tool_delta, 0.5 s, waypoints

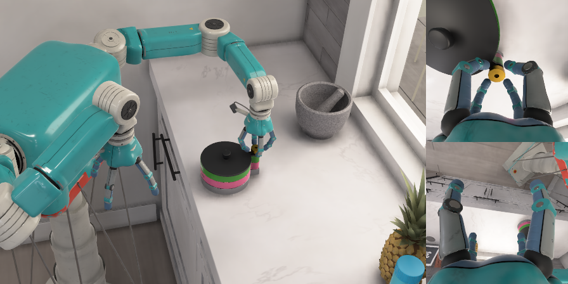R -171 923 928, 0 100 0, 35 0 94, 126, tips 0 -73 123, 72 0 123, 0 72 123, -72 0 123. L 154 1180 1337, -1 100 0, -16 0 99, 37, tips 0 25 123, 26 0 123, 0 -25 123, -26 0 123. Base. Camera 1284, 1 66 75, 100 -2 0

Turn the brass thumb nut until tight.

R500500500 L500500500500500504473t500487500i488500500m500513500r513500500 B500500500
